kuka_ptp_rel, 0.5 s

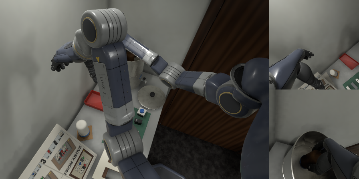R joints 30 57 -30 44 -12 -96 87, 578 -496 941, 0 0 -100, -17 -98 0, 43, tips 16 15 124, 21 72 125, 3 75 125, -13 68 121, -28 68 109. L joints -36 75 -3 72 -20 -116 23, 538 -69 1233, 0 0 -100, -100 0 0, 96, tips 15 12 123, 21 -106 124, 4 -106 125, -13 -107 122, -28 -104 102. Torso joints 652. Base. Camera 257 176 1638, 21 -55 -81, -88 -47 9

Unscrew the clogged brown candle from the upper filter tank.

R: PTP_REL {A1 3.24, A2 -3.64, A3 -1.74, A4 7.70, A5 0.94, A6 3.21, A7 -9.66}
R: GRIP(28.6)
R: SET_thumb({thumb_x -0.8, thumb_y 0.6, thumb_z -0.8})
R: SET_index({index_x 0.8, index_y 0.0, index_z -0.8})
R: SET_middle({middle_x 0.4, middle_y 0.6, middle_z 0.3})
L: PTP_REL {A1 0.03, A2 0.00, A3 0.02, A4 -0.06, A5 0.02, A6 0.06, A7 -0.01}
